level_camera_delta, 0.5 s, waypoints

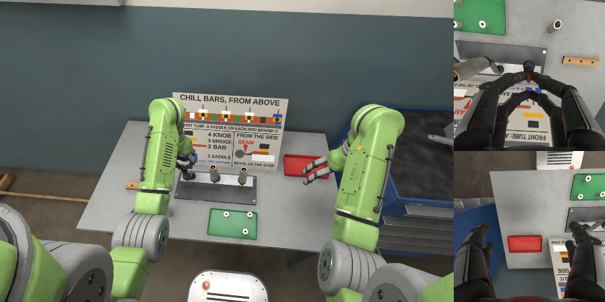R 326 592 307, 0 100 0, -100 0 9, 126, tips 18 -74 147, 18 74 147, -18 74 147, -18 -74 147. L -160 652 402, 0 100 0, -100 0 3, 6, tips 18 10 146, 18 -13 145, -18 -4 145, -18 5 145. Base. Head 5 55. Camera 1634, 0 82 57, 100 0 0

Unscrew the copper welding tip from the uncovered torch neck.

R500500500 L498500501500480500494t500468478i500542470m500541465r500459466 B500500500 E501500
